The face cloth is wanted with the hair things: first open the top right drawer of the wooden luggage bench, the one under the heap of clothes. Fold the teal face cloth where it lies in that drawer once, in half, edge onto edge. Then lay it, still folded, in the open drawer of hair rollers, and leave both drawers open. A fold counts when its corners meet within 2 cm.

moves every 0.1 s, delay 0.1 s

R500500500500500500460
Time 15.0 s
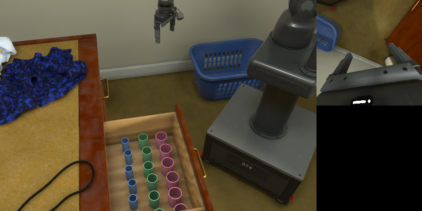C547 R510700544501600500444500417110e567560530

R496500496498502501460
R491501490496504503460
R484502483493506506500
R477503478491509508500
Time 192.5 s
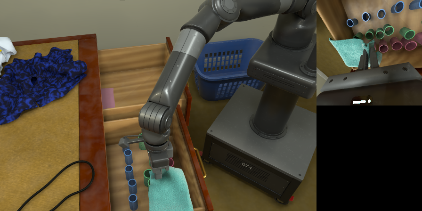C547 R502707366503599486478514597008e548619458

hold
hold
hold
hold
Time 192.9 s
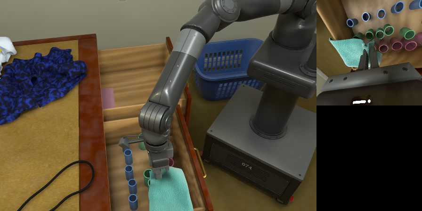C547 R502706366503599486478514597008e548619458

hold
R500501502
R500508507501497498500
R500515513502495496500
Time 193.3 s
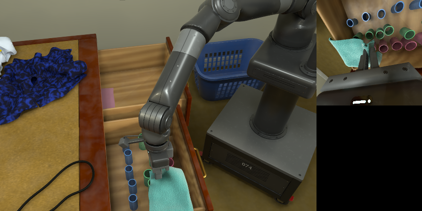C547 R502707366503599486478514597008e548619458

R499519518502494495500
R499518521502494495500
R498516525502494496500
R497512527502495497500
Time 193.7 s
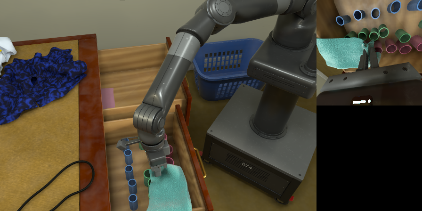C547 R502714373511599489472514595008e545624462

R496507528
R496505528
R495502526
R496502521
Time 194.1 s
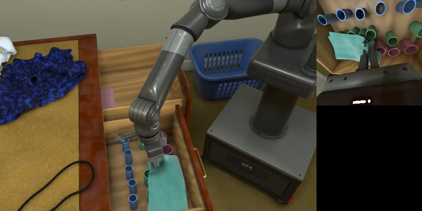C547 R500718385514599490469513594008e541623470

R498501512500499499500
hold
hold
hold
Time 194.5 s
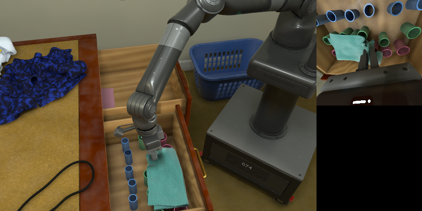C547 R499718390515598490468514594008e540622475

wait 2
R500505501500500502500
R500510501499500503500
R500513500499501504500
R500513500499501504500
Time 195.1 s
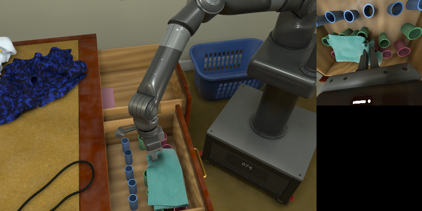C547 R499721390513599490469514594008e540622475

R501513500499501503500
R500512500499500503500
R500508500
R500502500500500501500
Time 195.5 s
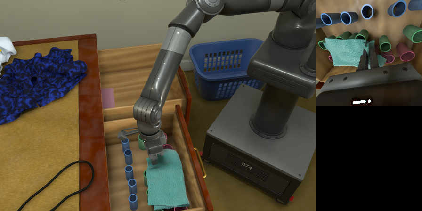C547 R499726390508599488470514594008e539623476

hold
hold
R500491499499500501500
R501482497499501501500
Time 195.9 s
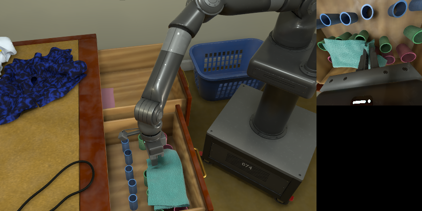C547 R499727390507599488470514594008e539622476

R501477494499501502500e501486504
R502477491498501502500
R502477490497502501500
R502477488496502501500
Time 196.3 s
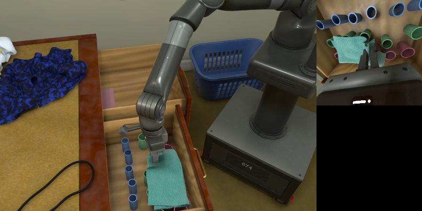C547 R499718388504599485471515595008e540617477

R502478487496502502500
R502478486496502502500
R503479485497502501500
R502479486496502501500
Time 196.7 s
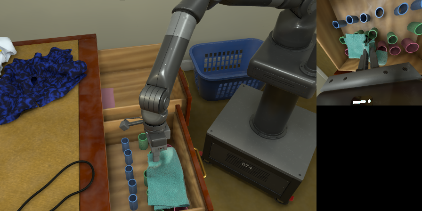C547 R500710383502598481474519595008e541611477

R503481487496502501500
R502483490497502501500
R501489493
R500496498499501500500
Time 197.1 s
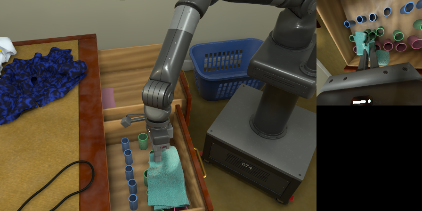C547 R501701377499597476476523594008e542607476

hold
R500500500
hold
hold
R501493496497501501500
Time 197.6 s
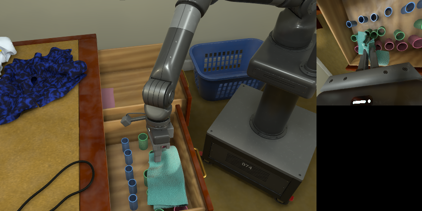C547 R501700377499597475477524594008e543606476

R502487493495502502500
R503484491494502502500
R502484491494502502500
R502484491494502501500
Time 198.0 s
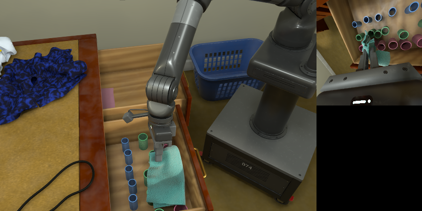C547 R502695374496595469479529593008e543603477

R502485492494501501500
R502491495496501501500
hold
hold
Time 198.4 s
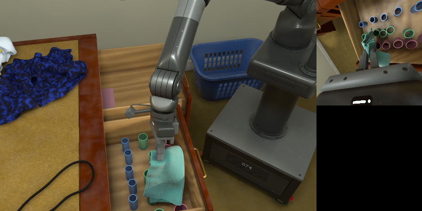C547 R503690371494593464480534592008e544599479

hold
hold
hold
hold
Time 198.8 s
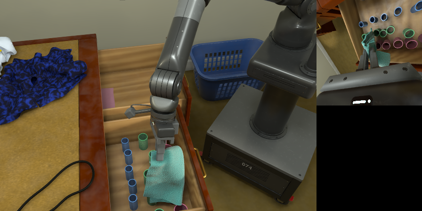C547 R503690371494593464480534592008e544599479

R500488500501500500500
R499475504502500500500
R497468516503499500500
R494471531504499500500
R492479543505500500500
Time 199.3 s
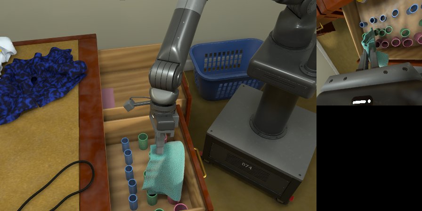C547 R503684372493594466480532592008e545594481

R492489550505500499500
R490494553505499499500
R490495553505499499500e500490534
R490495553505500499500e501491533
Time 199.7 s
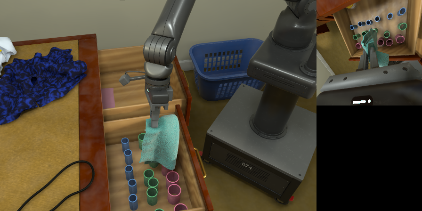C547 R498676394494596473479526594008e546586495

R490496554505500499500
R490499554505500499500
R490501553505500499500
R491505553505499499500
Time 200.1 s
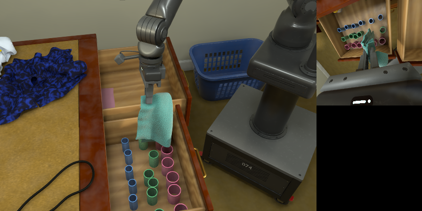C547 R494674417495598479479520596008e547582509

R491507553505499499500
R490510552505500500500
R490511552505500500500
R490512552505500500500
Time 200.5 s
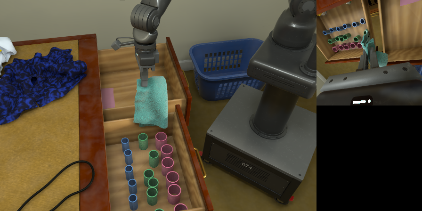C547 R490677436496599484478515596008e549580521

R490514551504500499500
R491518547504500499500
R492522544504500499500
R494525538
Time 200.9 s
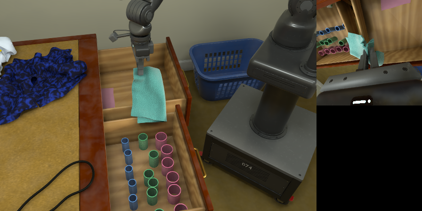C547 R485684460497599490478509597008e550581531

R494528535503500499500
R494530531503500499500
R495531530503500499500e494519513
R495532529e494520513
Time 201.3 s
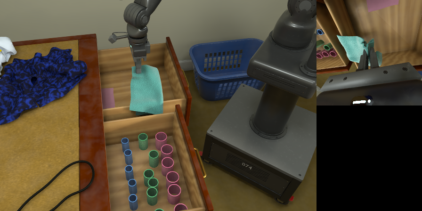C547 R482696475498600494478506597008e549587537

R495533528502500499500
R495532529502500499500
R495531529502500499500
R495530529
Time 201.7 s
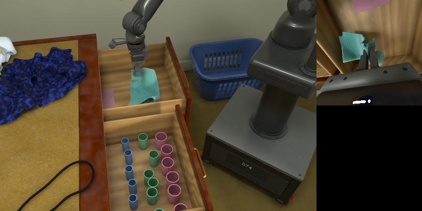C547 R480710488500600496478504598008e546596543

R495527527501500500500
R495525527
R496524527
R495523526
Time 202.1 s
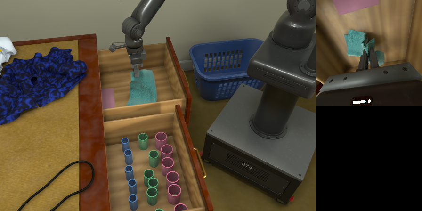C547 R478721498501600497478503598008e545604547

R496523523
R497521516
R499520509
R499520504
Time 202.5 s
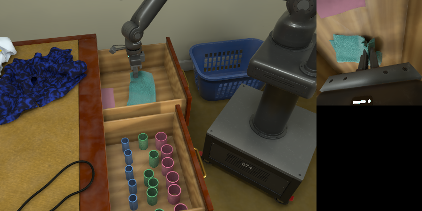C547 R476732509501600497478503598008e544611551

R499520502
R500519500
R500516500
R500510501
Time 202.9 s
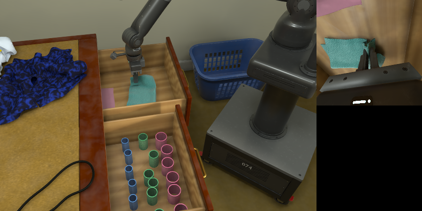C547 R476740510501600497478503598008e543617551

R500504501501500500500
hold
hold
R500500504501500500539
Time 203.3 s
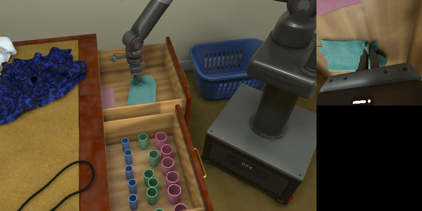C547 R476743510501600498478502598008e542619550

R500499509
R499498511502500501500
R499495510502500501500
R499486505501500501500
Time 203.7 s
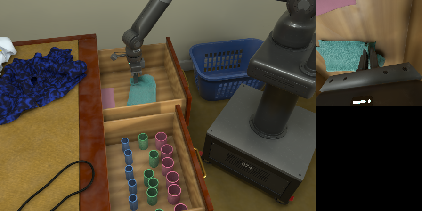C547 R475742513500600499478501598010e543618551

R499475501501501502508
R498469491500503503500e506476500
R497470481499504504500e504477495
R493480467499507505500e497483482
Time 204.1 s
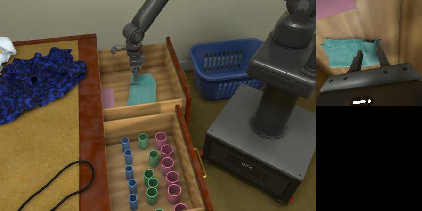C547 R475734513497600500480500598046e545610551

R490491455500510506500e491489469
R490498450500511506500
R490500452499511506500
R492505461499509505500
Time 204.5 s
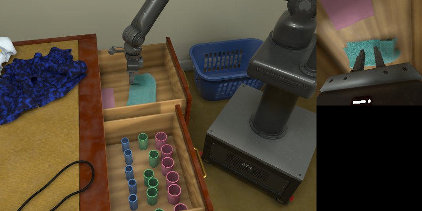C547 R471728496489599500493499600028e542605540

R494511474500506504500
R496516485500503503500
R498518494500502502500
R499512498
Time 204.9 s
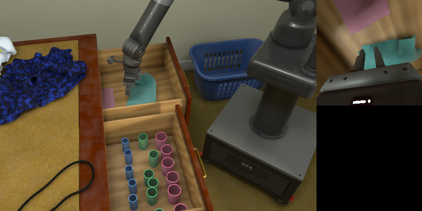C547 R469733484483599501503499600028e538607529

hold
hold
R500500500
R500502500
R499509500500501499500
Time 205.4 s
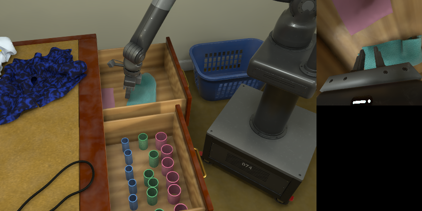C547 R469736483482598501504499600028e538609528

R498516500499501498500
R498520500499501497500
R499519501
R499512500500501499500
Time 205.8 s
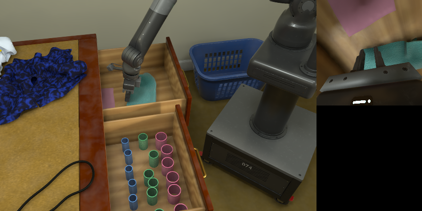C547 R468742483485599501505500600028e536615527

hold
R500500500
hold
hold
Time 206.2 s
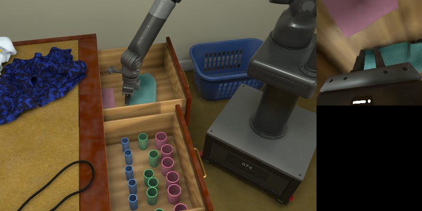C547 R468745483486599501506500600028e536618527

R500500500
R500501500
R500502500
R500502500
R500502500
R499502500
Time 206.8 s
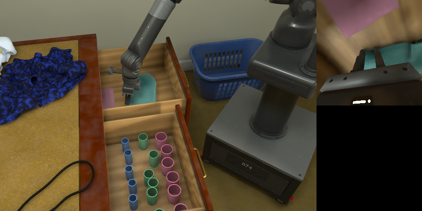C547 R468746483486599501506500600028e536618527

R499502500
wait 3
R500501500
hold
R500501500
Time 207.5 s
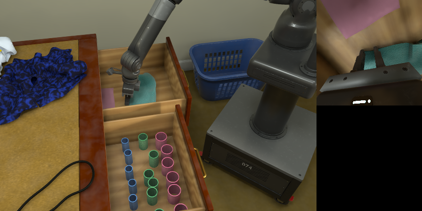C547 R468746483486599501506500600028e535619526

R500502500
hold
R500501500
hold
hold
R500501500500500500490
R500502500500500500490
R500502500500500500490
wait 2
R500502500500500500491
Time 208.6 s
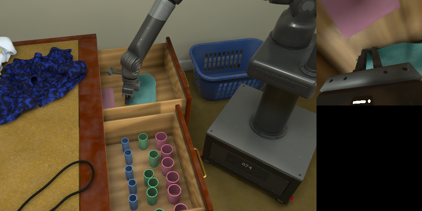C547 R467746483486599501506500600018e535619526

R500502500500500500491
R501501500500500500495
hold
R500502501
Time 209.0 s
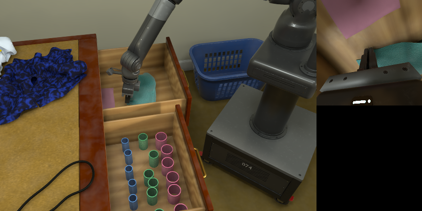C547 R467746483486599501506500600003e535619526

hold
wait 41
R501495500500499500500
R503490499500498500500
R504487498500497500500
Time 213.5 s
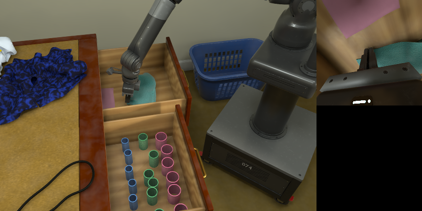C547 R468746483486599501506500600003e535619527

R505487498500496499500
R506488498500496498500
R505490498500497497500
R504494498500498498500
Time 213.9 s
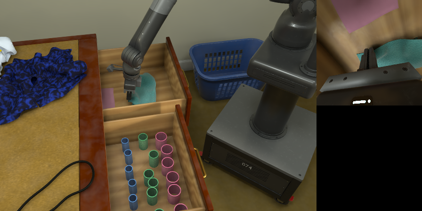C547 R470740482488599500500500600003e537614528

hold
hold
hold
R504503498500502499500
R508507496500503499500
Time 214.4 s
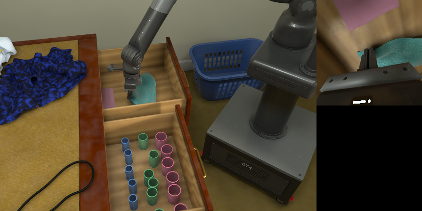C547 R471739482489599500499500600003e537614529

R507511496500502500500
R502511498500501500531
R500507500
hold
